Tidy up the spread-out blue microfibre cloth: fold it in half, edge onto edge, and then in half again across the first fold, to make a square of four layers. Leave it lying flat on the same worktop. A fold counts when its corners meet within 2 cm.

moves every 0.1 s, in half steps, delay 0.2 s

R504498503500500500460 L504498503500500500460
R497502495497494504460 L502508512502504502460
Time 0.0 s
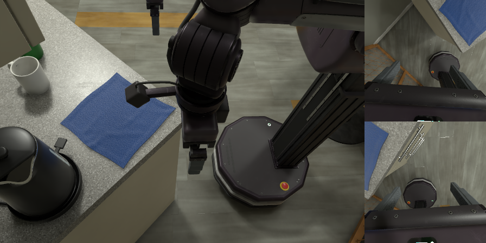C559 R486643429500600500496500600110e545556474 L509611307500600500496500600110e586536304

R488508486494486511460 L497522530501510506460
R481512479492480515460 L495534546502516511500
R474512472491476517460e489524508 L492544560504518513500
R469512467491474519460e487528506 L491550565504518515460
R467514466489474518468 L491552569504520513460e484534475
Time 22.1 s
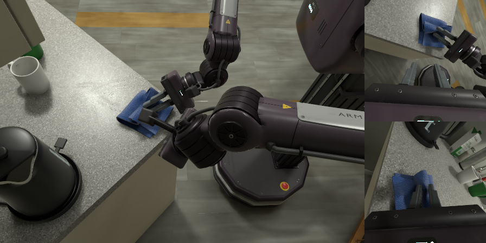C559 R481663358415545473447430549021e537583440 L500639325481585549550466579036e591563281

R502498502
R504490501498500498500e502492498
R510478500497500491500e501486506
R516468503495502483500e498484522
R523460508490502474500e496480538
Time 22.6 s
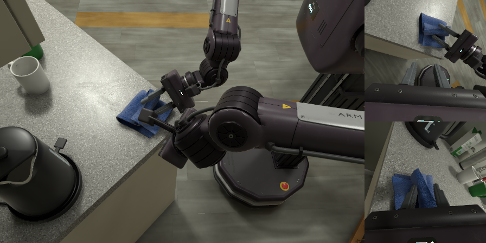C559 R481662358416546472446431549036e537582440 L500639325481585549550466579036e591563281

R531464519488502472500
R540482531490502472500
R539506535490502472500
R529534531489502470500
R519550521489502470500e496522536
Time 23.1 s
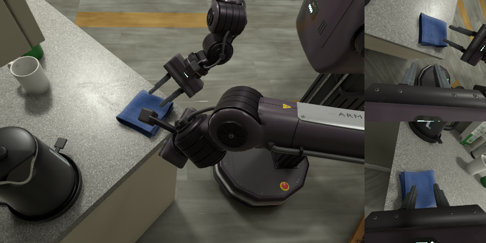C559 R489655363429563469433451555036e536578452 L500639325481585549550466579036e591563281

R510550514490502472500
R505544509490502472500
R501534504490502474500
R501520504493500483500
R504508503497500491500
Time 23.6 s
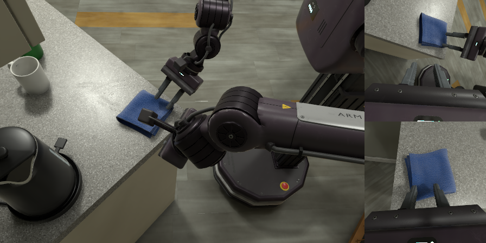C559 R492668367448577464424477560036e535584462 L500639325481585549550466579036e591563281

hold
hold
hold
R502478502
R504454503498500500500
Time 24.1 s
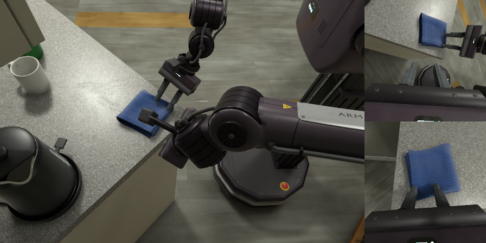C559 R492669367453580462423483561036e534586463 L500639325480585549550466579036e591563281

R505434505494500499500e505470517
R513424510492500499500e508464526
R523414518492500499500e512460536
R536416528492500497500
R548428540492500497500
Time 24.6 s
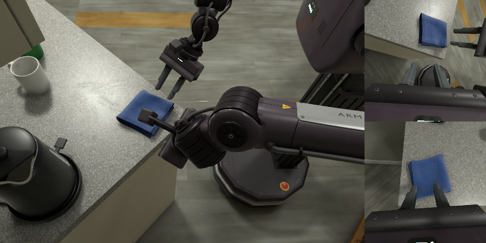C559 R494654368453578459422486562036e536580468 L500639325481585549550466579036e591563281

R559442548492500499500
R557458546494500499500
R550472539494500497500
R531486521e512494524
R511496508
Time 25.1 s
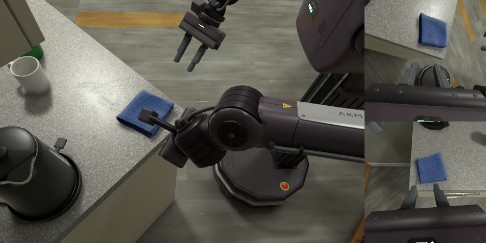C559 R508638379455576454422492562036e541573484 L500639325481585549550466579036e591563281

hold
hold
hold
hold
hold
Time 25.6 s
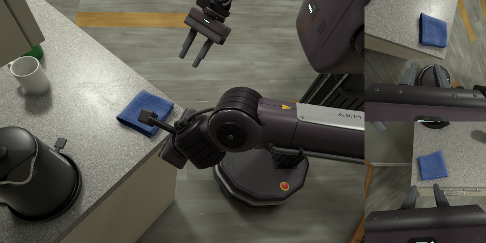C559 R510637381455576453422493562036e543572487 L500639325481585549550466579036e591563281

hold
hold
hold
hold
hold
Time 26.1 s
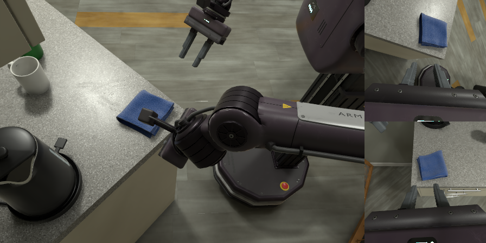C559 R510637381455576453422493562036e543572487 L500639325481585549550466579036e591563281

hold
hold
hold
hold
hold
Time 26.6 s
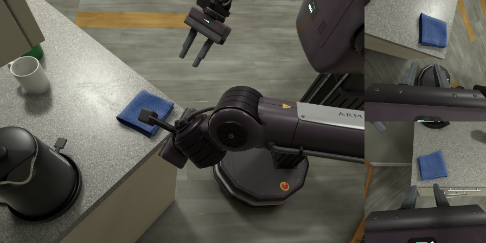C559 R510637381455576453422493562036e543572487 L500639325481585549550466579036e591563281

done
